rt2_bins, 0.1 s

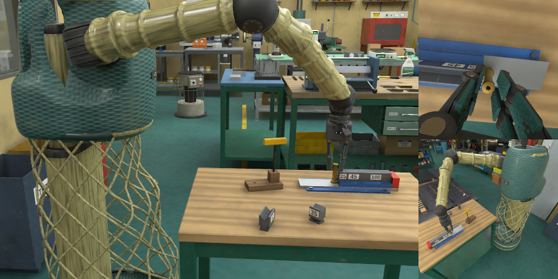R 838 -43 83, 1 0 -100, -99 10 -1, 22. Base. Camera 632 -1389 563, -16 94 -29, 99 17 -1

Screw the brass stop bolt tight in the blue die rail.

0 127 129 129 128 128 140 205 128 128 128
